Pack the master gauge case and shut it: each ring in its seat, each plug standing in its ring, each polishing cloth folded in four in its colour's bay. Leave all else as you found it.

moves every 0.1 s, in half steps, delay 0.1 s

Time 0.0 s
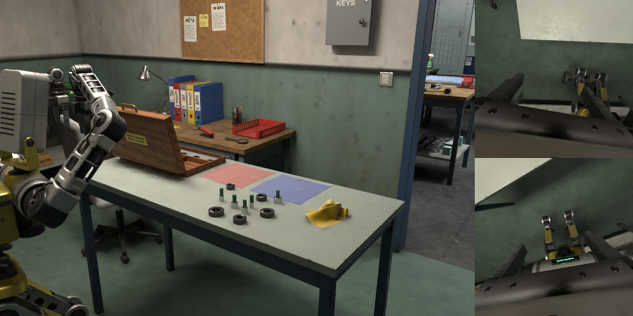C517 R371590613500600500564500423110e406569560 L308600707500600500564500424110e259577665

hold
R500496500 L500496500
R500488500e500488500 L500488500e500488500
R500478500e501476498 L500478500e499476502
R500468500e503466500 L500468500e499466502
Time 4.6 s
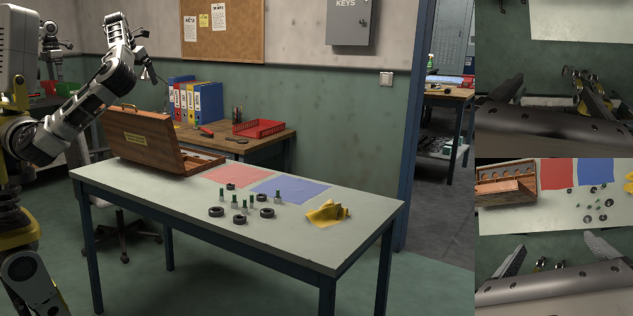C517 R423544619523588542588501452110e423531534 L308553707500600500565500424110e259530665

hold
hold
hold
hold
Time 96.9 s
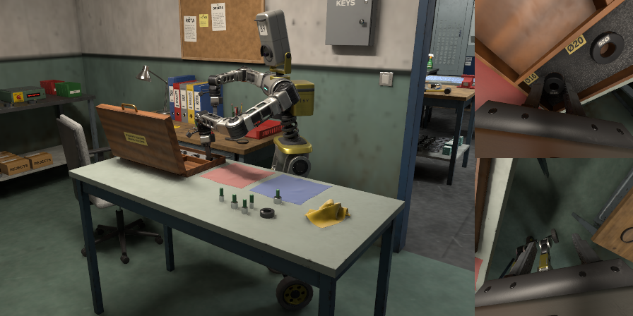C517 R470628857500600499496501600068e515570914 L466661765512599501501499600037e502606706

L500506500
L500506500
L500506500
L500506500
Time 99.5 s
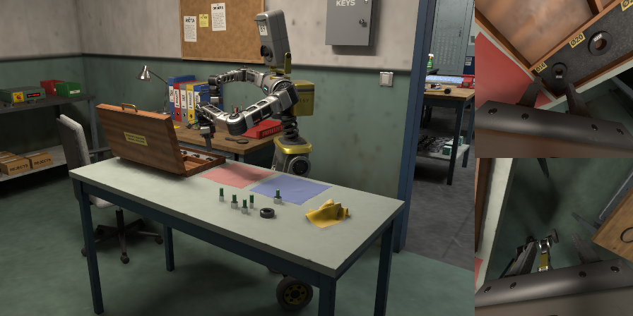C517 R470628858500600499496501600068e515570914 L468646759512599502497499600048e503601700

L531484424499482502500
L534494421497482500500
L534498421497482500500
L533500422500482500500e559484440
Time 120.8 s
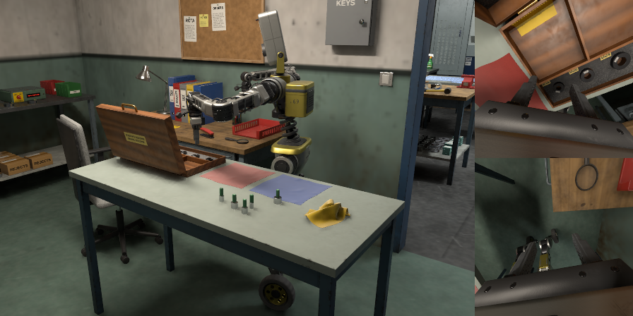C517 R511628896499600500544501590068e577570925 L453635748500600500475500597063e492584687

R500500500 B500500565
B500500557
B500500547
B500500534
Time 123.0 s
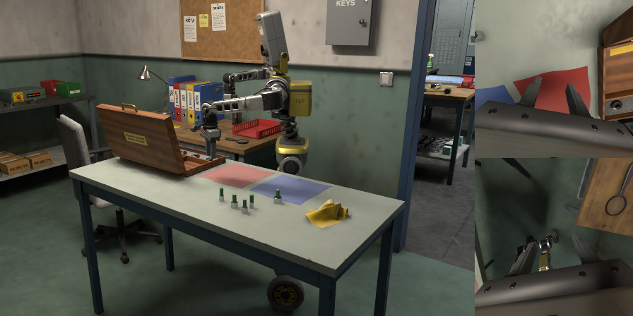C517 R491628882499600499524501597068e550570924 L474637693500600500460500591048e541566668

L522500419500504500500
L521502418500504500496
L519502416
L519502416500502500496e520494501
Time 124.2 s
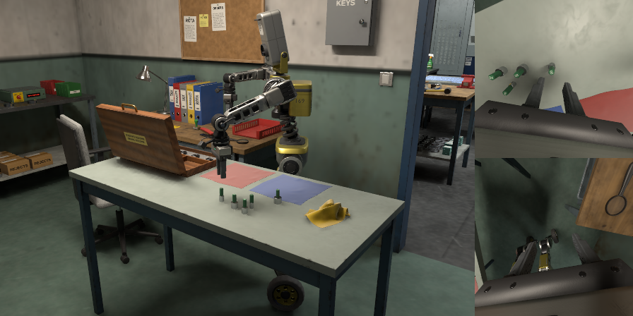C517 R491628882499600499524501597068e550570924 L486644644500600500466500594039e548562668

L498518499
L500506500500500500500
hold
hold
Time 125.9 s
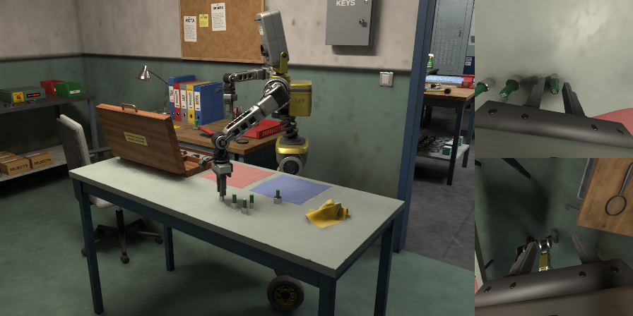C517 R491628882499600499524501597068e550570924 L486659644500600500465500594034e543567668

L500500500500500500486
hold
hold
hold
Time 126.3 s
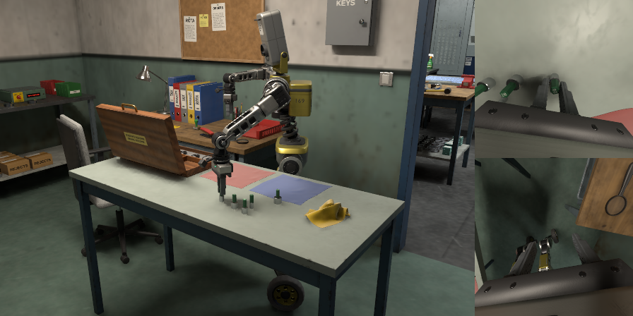C517 R491628882499600499524501597068e550570924 L486659644500600500465500594020e543567668

L499500502500500500494
hold
hold
L500500500500500500486
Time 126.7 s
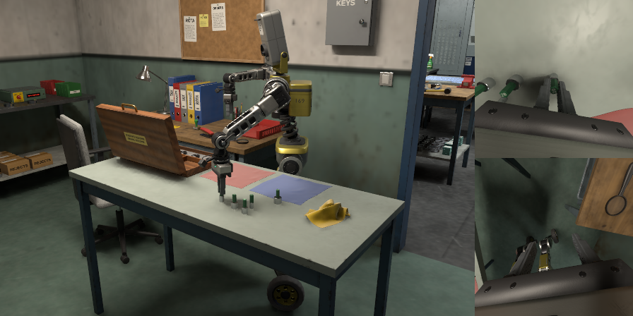C517 R491628882499600499524501597068e550570924 L486659644500600500465500594014e543567668

hold
hold
hold
L500480500
L500456500
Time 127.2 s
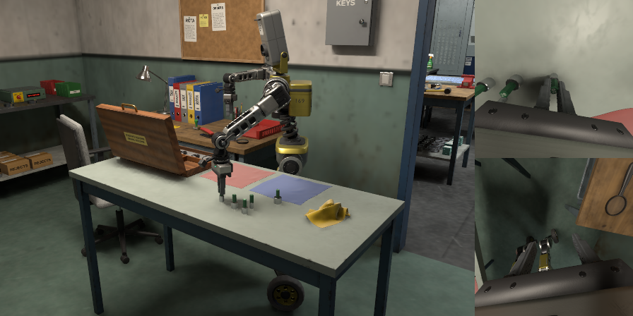C517 R491628882499600500524501597068e550570924 L485658644500600500465500594013e544566668

L498436499
L497424500
L498418511
L498424530501502498500
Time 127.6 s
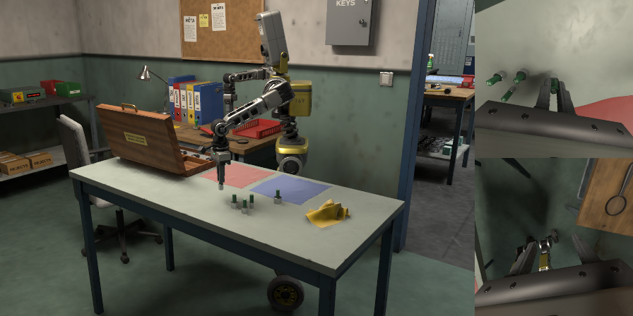C517 R491628882499600500524501597068e550570924 L485644644499600499465500594013e547563668

L495448554501504498500e521490503
L491476574500506500500
L489492583500508500500
L490498589501508498500
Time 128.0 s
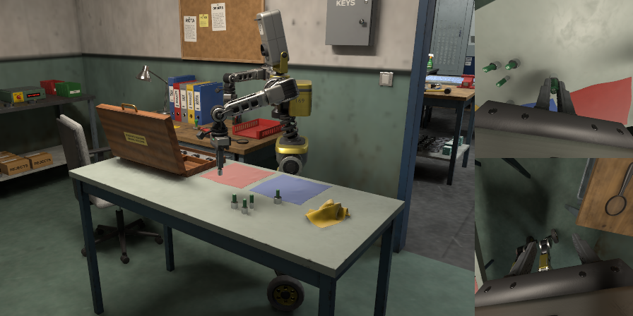C517 R491628882499600500524501597068e550570924 L483634659500600499469501595013e552559669

L491500590503506500500
L493498591502506501500
L494494593500508500500
L497494592501508498500
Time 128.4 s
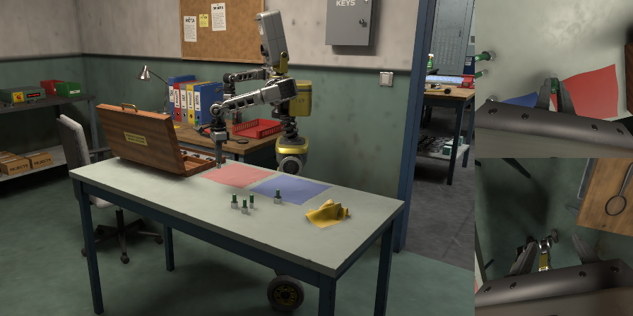C517 R491628882499600500524501597068e550570924 L482634680500600499474501597013e551559669

L495496588503506500500
L493498584501506498500
L492496586500508500500
L491494587500508500500
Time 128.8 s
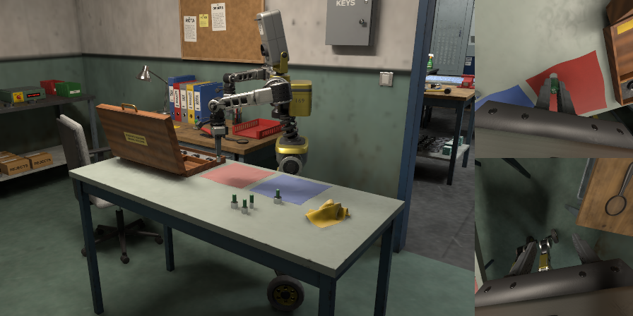C517 R491628882499600500524501597068e550570924 L481633696500600500478500598013e546562668

L488496587503506500500
L482500585503506500500
L476500583500508500500
L470498580500508500500
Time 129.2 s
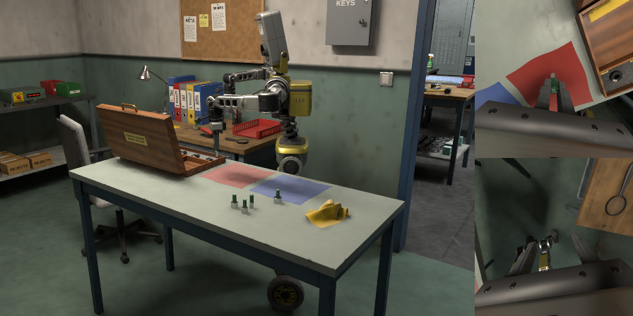C517 R491628882499600500524501597068e550570924 L477632718500600500484500599013e530575669

L466498579500508500500
L463498579500508500500
L460500579500508500500e413550549
L458504580502508501500
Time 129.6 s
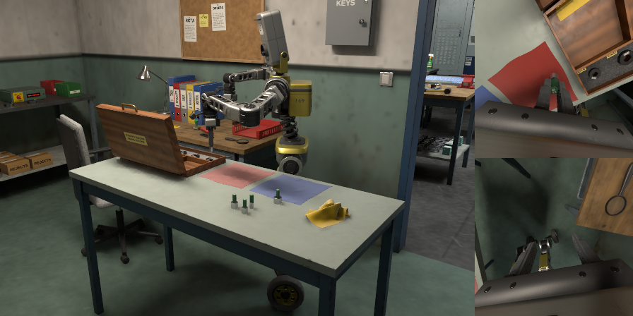C517 R491628882499600500524501597068e550570924 L469632735501600500490500600013e510589678

L457502577502508501500
L462502575500506500500
L463500576500506500500e437512564
L460498579502508501500e439496564
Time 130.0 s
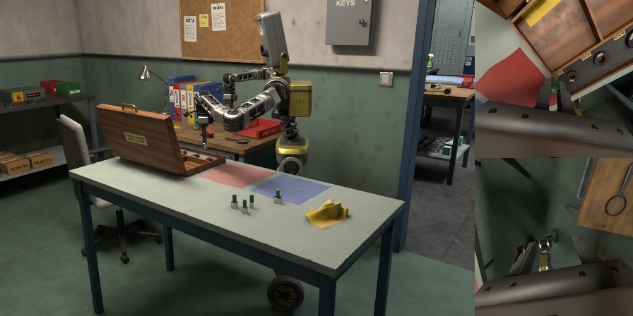C517 R491628882499600500524501597068e550570924 L460633752501600500496500600013e495594692

L460498579502508501500e443494567
L463498579500508500500e448486566
L465496578500508500500e454484569
L464498575500508503500e460492571
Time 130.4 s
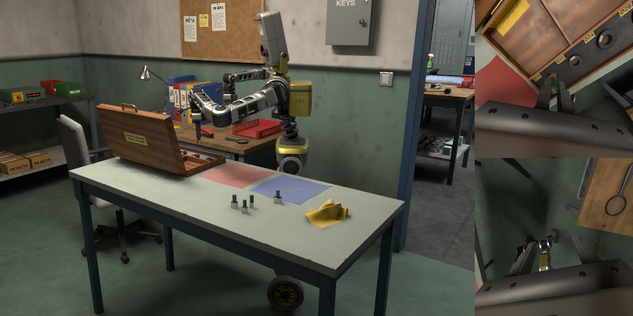C517 R491628882499600500524501597068e550570924 L451632770501600500502500600013e483592707

L468510568502506501500
L473522553502504501500
L485528529
L498530509
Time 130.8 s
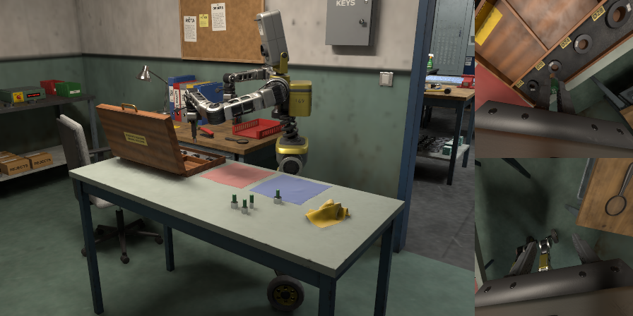C517 R491628882499600499524501597068e550570924 L445636781500600500505500600013e478593718

L503520500500502500500
hold
hold
hold
L500522497
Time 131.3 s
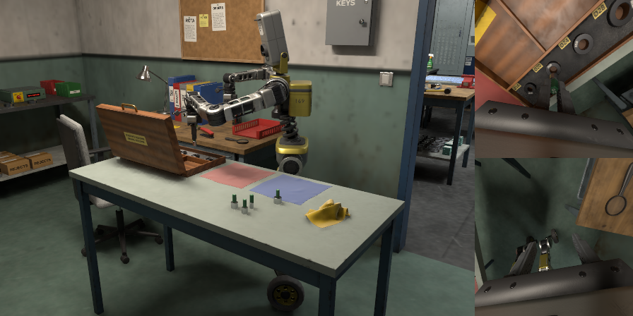C517 R491628882499600499524501597068e550570924 L446639781500600500506500600013e479594718

L501548496
L503558497
L501550498
L500530500
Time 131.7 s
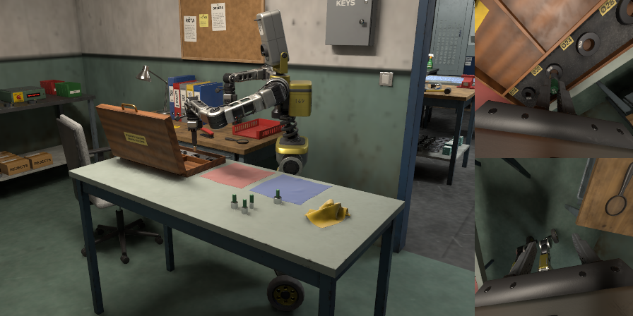C517 R491628882499600499524501597068e550570924 L446648781500600500506500600013e480599717

hold
hold
hold
L503500500
L506500502
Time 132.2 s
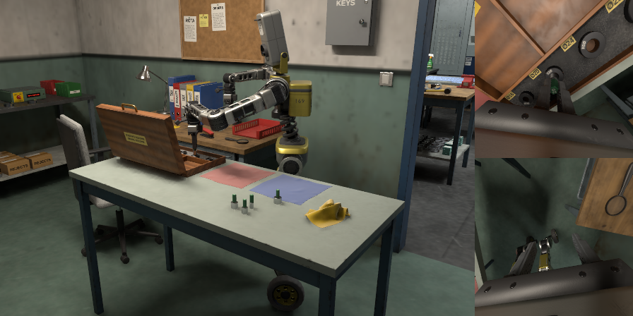C517 R491628882499600499524501597068e550570924 L446651781500600500506500600013e481600717

L506500502
hold
L500502500
L500504500
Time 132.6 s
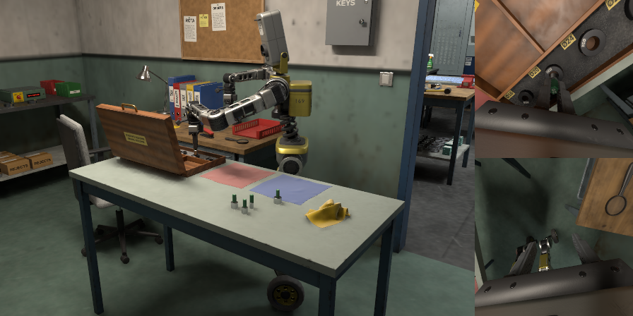C517 R491628882499600499524501597068e550570924 L447651781500600500506500600013e481600717

L500504500
L500504500
L500506500
L502508501
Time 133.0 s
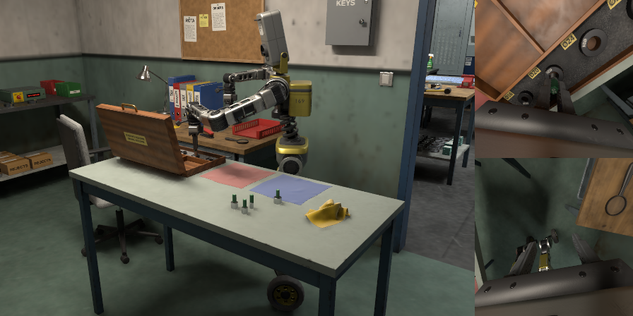C517 R491628882499600499524501597068e550570924 L447652781500600500506500600013e481601717

L502510501
L502514501
L502496501
hold
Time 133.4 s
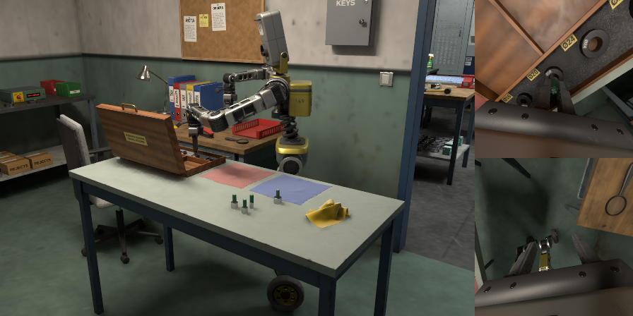C517 R491628882499600499524501597068e550570924 L446653781500600500506500600013e481601717

hold
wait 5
L502502501
L502504501
L502508501
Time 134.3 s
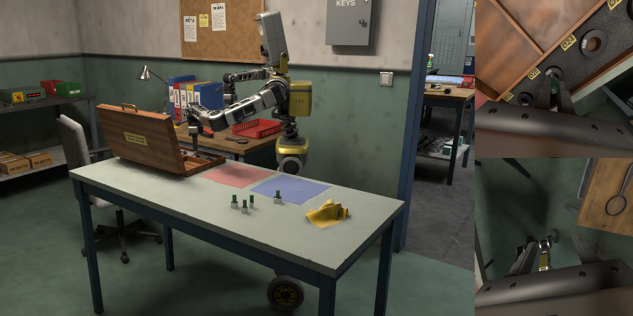C517 R491628882499600499524501597068e550570924 L446653781500600500506500600013e481601717

L502510501
L502510501
L502508501
L502508501
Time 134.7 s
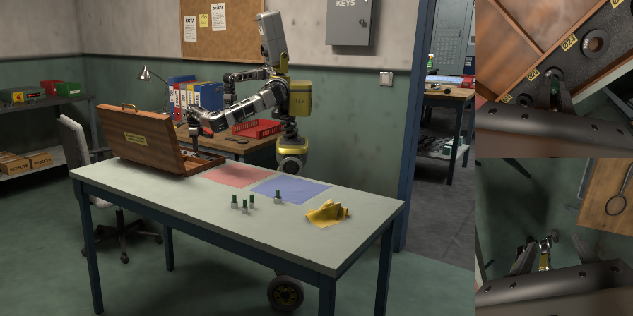C517 R491628882499600499524501597068e550570924 L446655781500600500506500600013e481602718

L502510501
L502508501
L502506501
L502506501
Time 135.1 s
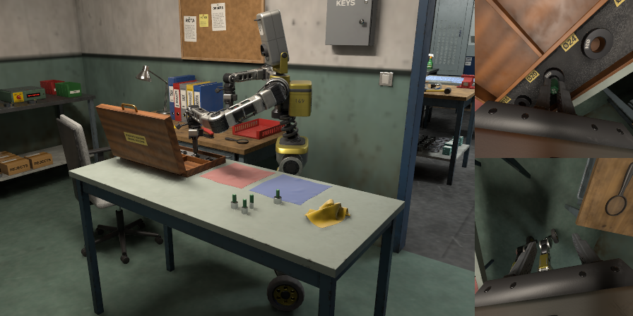C517 R491628882499600499524501597068e550570924 L446657781500600500506500600013e481603718

L502506501
L502504501
hold
hold
L500500500500500500500
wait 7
L500500500500500500520
